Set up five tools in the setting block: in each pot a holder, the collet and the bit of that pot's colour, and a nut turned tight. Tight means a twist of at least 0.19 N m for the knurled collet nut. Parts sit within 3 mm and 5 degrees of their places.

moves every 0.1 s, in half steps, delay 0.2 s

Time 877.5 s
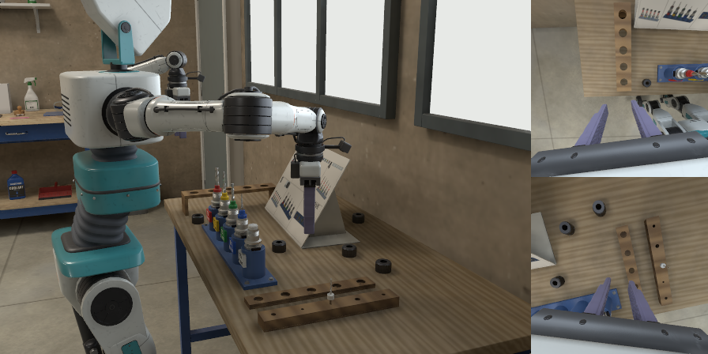C514 R532607550500600501495501400040e497528486 L426574710500600500544500410054e355530712

R523518407
R520526407
R519536414
R514546434
R509550457
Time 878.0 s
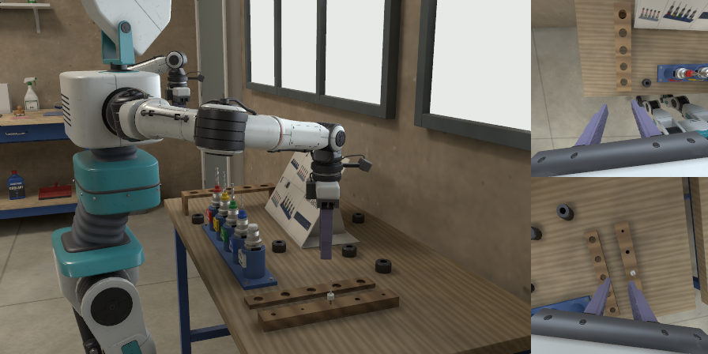C514 R539613524500600501495501400040e486532473 L426574710500600500544500410054e355530712

R505542480
R501530493
R500516500
hold
hold
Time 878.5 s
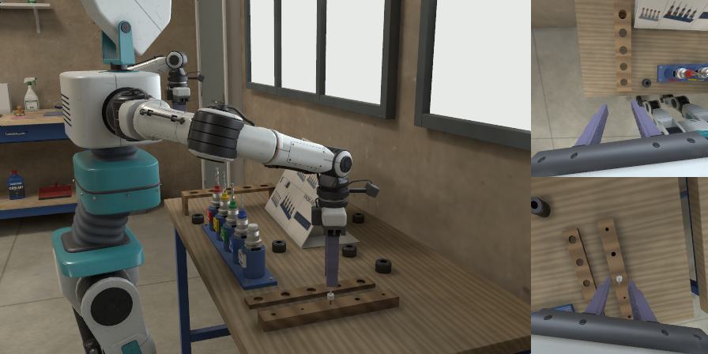C514 R540624516500600500495500400040e484534471 L426574710500600500544500410054e355530712

hold
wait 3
R500520500
R501538499
R501542499
R500534500
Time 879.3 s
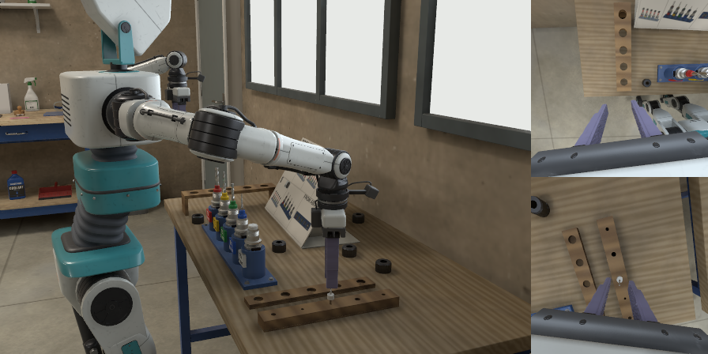C514 R540626517501600500495500400040e484535472 L426574710500600500544500410054e355530712

R500522500e510498507
R500512500500500500500
hold
R500502500
R500500500500500500460
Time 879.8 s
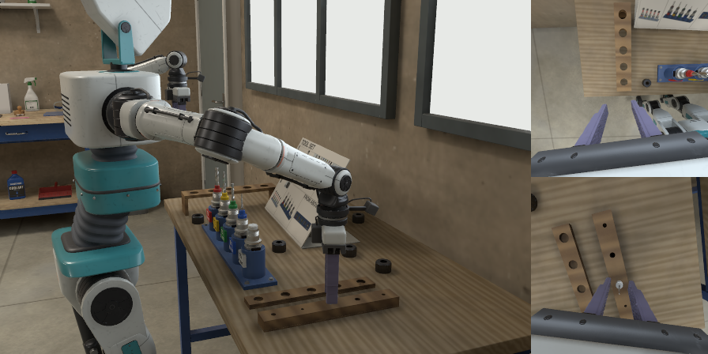C514 R540634516500600500495500400040e487535474 L426574710500600500544500410054e355530712

R500500500
hold
hold
hold
hold
hold
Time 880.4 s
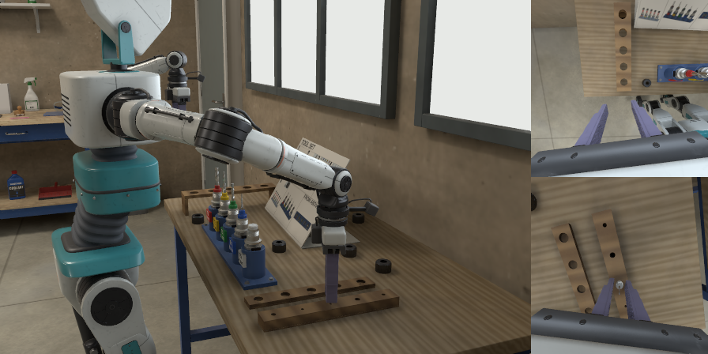C514 R540634516500600500495500400015e487535474 L426574710500600500544500410054e355530712

hold
R500470500
R500438500
R496414504
R491404510
R482402519
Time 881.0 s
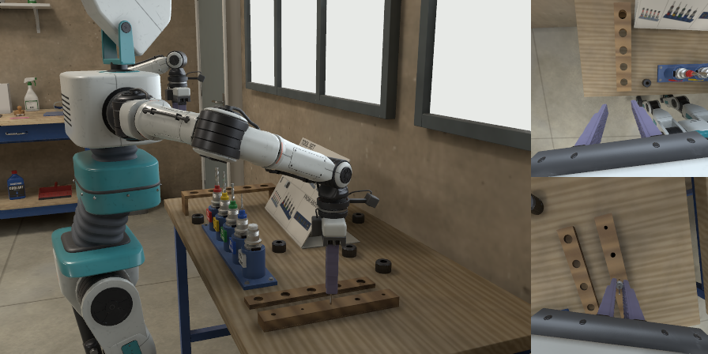C514 R540627516501600500495500400014e485534472 L426574710500600500544500410054e355530712

R474404528
R464412540
R451424550
R443438559
R438448568
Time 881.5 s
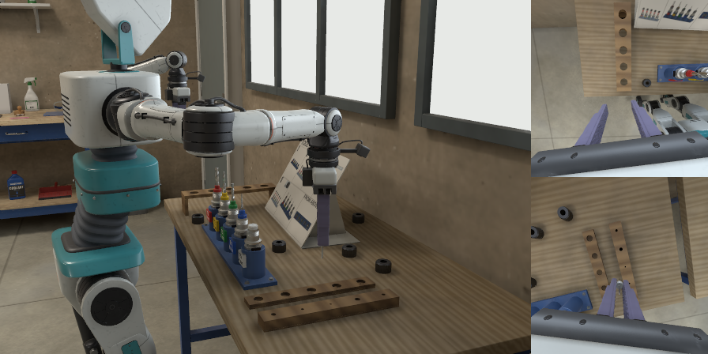C514 R535601523501600500495500400014e481532469 L426574710500600500544500410054e355530712

R434460572e519482518
R431470575e525476523
R430476577
R428482578
R428490578
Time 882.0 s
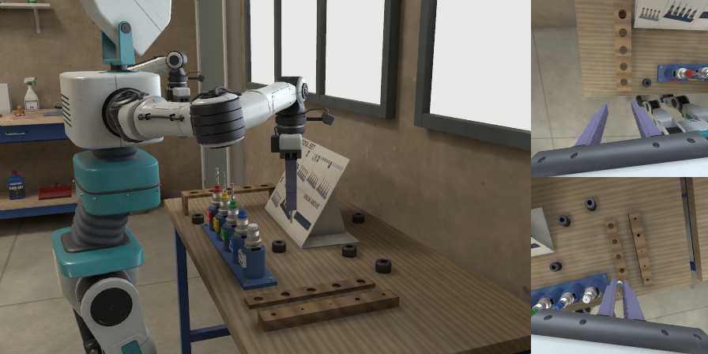C514 R517588541501600500495500400014e486527473 L426574710500600500544500410054e355530712

R430498574
R440516562
R458532546e526490537
R480536525
R493528507
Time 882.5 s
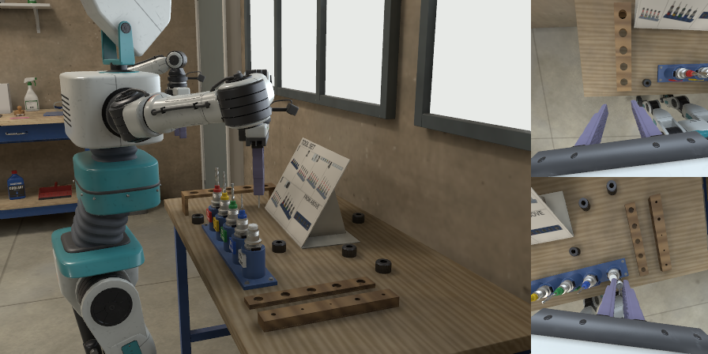C514 R498586561501600499495499400014e497522486 L426574710500600500544500410054e355530712

R499516501
R500504500
hold
hold
hold
hold
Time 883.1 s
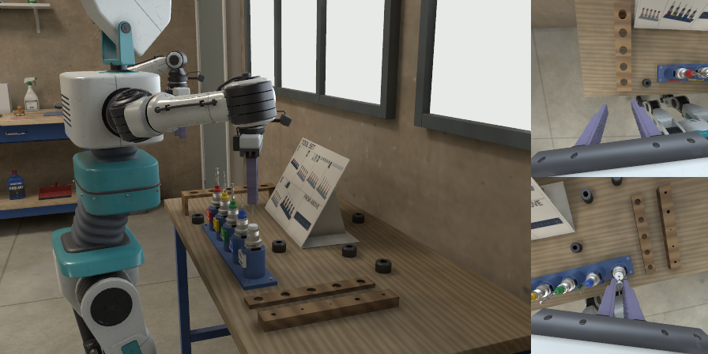C514 R496592564500600500495500400014e498522489 L426574710500600500544500410054e355530712

hold
R501518501
R500534503
R499534501
R499524499
R500510500
hold
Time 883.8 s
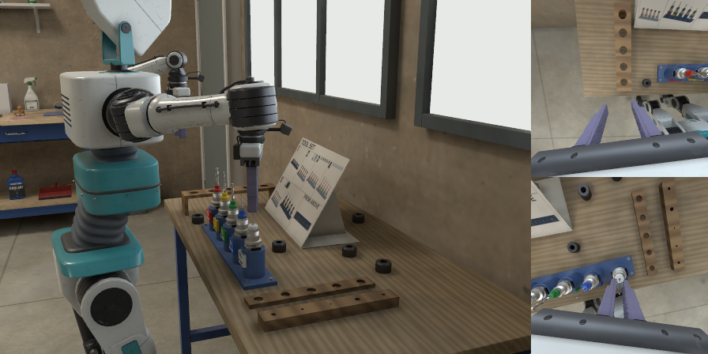C514 R496598564500600500495500400014e499524490 L426574710500600500544500410054e355530712

R500500500
hold
R500502500
R500510500
R500518500
R500526500
R500530500
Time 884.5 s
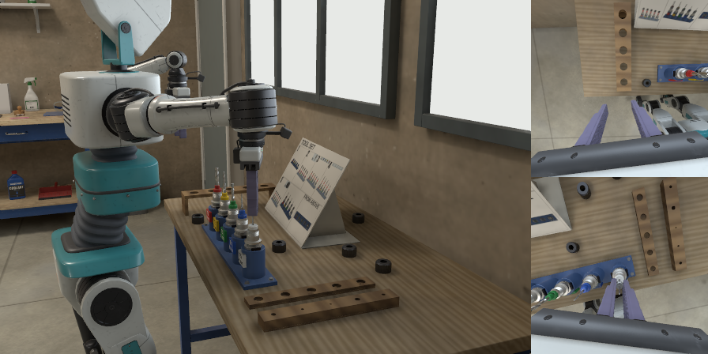C514 R496601564500600500495500400014e499525489 L426574710500600500544500410054e355530712

R500524500
R500516500500500500526
hold
hold
hold
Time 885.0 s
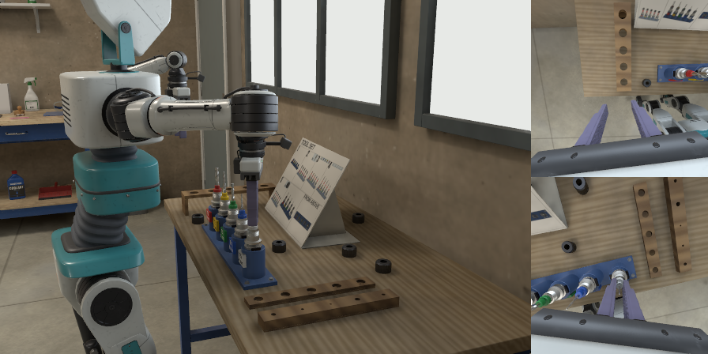C514 R496607564500600500495500400014e500528490 L426574710500600500544500410054e355530712

hold
hold
hold
hold
hold
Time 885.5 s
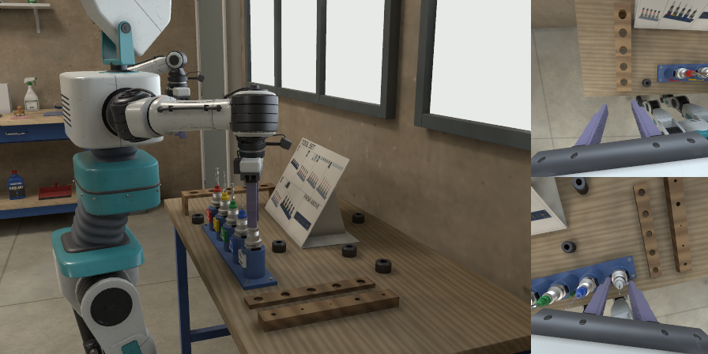C514 R496607564500600500495500400040e500528490 L426574710500600500544500410054e355530712

R501472499 L508520485500490500510
R504442496 L517544470500480500500
R512424481e481472477 L521560459500476500500
R523416466 L525568452500476500500
R535422450 L527572449500476500500
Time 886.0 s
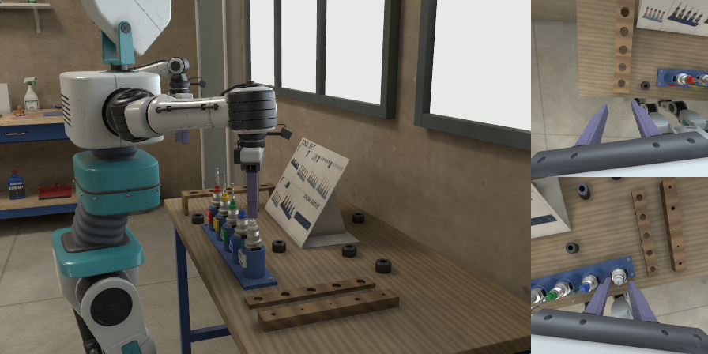C514 R496598563500600500495500400040e499526489 L429581705500600500553500415060e356531712

R542438436 L526572451499476499500e526500505
R548450427 L526574451499476499500
R552458423 L526574451500476497500
R554468420 L525576452501476499500
R554476420 L525576455500476500500
